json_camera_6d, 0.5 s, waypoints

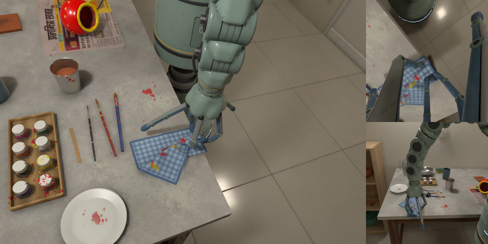R 35 38 713, -13 58 80, 34 79 -51, 32, tips 0 -22 191, 138 -45 165, 13 18 192, -13 18 192, -138 -45 166. Camera 1368, 13 -58 -80
{"arm": {"position": [0.035, 0.038, 0.713], "rotation": [0.930, -0.208, 0.303, 0.343, 0.787, -0.513], "gripper": 0.032, "thumb": [0.000, -0.022, 0.191], "index": [0.138, -0.045, 0.165], "middle": [0.013, 0.018, 0.192], "ring": [-0.013, 0.018, 0.192], "little": [-0.138, -0.045, 0.166]}}

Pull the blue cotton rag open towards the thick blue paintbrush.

{"arm": {"position": [0.026, 0.038, 0.659], "rotation": [0.830, -0.376, 0.411, 0.542, 0.718, -0.437], "gripper": 0.032, "thumb": [0.000, -0.023, 0.192], "index": [0.138, -0.045, 0.166], "middle": [0.013, 0.018, 0.191], "ring": [-0.013, 0.018, 0.192], "little": [-0.138, -0.045, 0.166]}}
